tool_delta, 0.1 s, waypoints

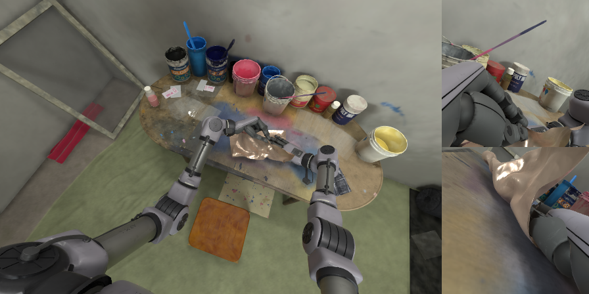R 264 787 313, -29 93 24, -73 -37 57, 28, tips 56 104 75, 30 142 96, 5 152 103, -20 144 98, -45 124 84. L 178 607 325, 77 42 -48, -59 20 -78, 0, tips 14 -38 125, 21 -49 125, 5 -49 126, -12 -43 56, -28 -40 51. Base. Camera 1247, 0 91 42, 100 0 0

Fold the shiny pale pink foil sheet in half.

R507492500501498507499t500500500i500500502m499499501r500501499l500500500 L518526506509513510500t503476490i499512495m500512493r500500500l500501501 B500500500
